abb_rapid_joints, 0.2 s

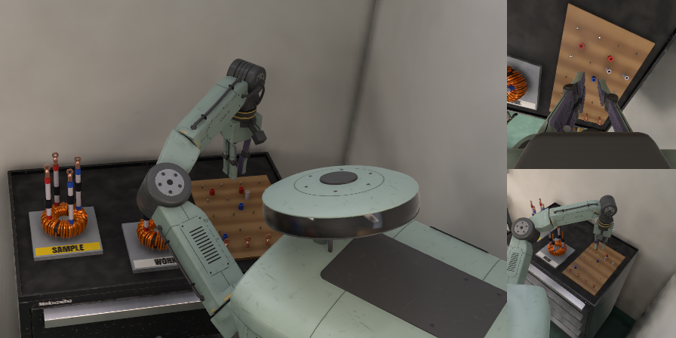R joints 6 118 80 76 -116 -105 -67, 583 -406 107, 0 0 -100, -35 -94 0, 22. Torso joints 619. Base. Camera -288 1022 1244, 41 -72 -56, -83 -56 10
MoveAbsJ [5.5,118.2,80.2,75.9,-116.0,-105.3,-67.2], vmax, fine, tool0;
g_MoveTo 21.5;
Set_torso [619.1];
Set_base [0.0,0.0,0.0];

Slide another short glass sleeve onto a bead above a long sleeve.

MoveAbsJ [11.8,116.9,82.4,74.2,-114.6,-103.5,-70.6], vmax, fine, tool0;
Set_base [0.1,0.2,0.0];
